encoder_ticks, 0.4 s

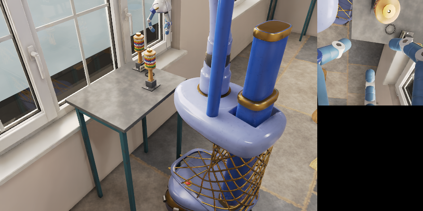R joints 51 -13 52 109 11 79 5, 373 57 1116, 1 0 -100, 99 -12 1, 69, tips 0 -43 146, 37 21 147, -37 21 147. Torso joints 499. Base. Camera -609 891 1609, 62 -51 -60, -64 -76 -2
2626,1897,2634,3291,2171,2946,2103,69,0,-43,146,37,21,147,-37,21,147,499,0,0,2048

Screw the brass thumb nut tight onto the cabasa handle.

2631,1877,2553,3273,2167,2996,2023,78,0,-46,146,41,24,147,-41,24,147,499,0,0,2048
